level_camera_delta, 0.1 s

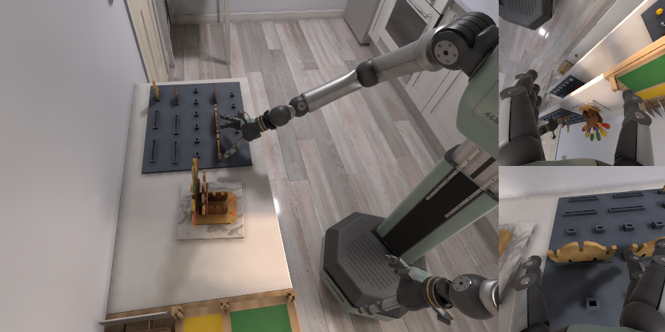R -60 889 758, -86 50 -10, -11 0 99, 126, tips 0 -76 145, 23 103 129, 0 74 147, -23 100 132. L 357 770 193, -31 91 29, -69 0 -72, 126, tips 0 76 145, 23 -74 147, 0 -74 147, -23 -74 147. Base. Camera 954, 3 81 58, 100 -4 0

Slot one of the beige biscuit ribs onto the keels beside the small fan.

R495502498500499500500t500500500i500500500m500500500r500504496 L500500500 B500500500
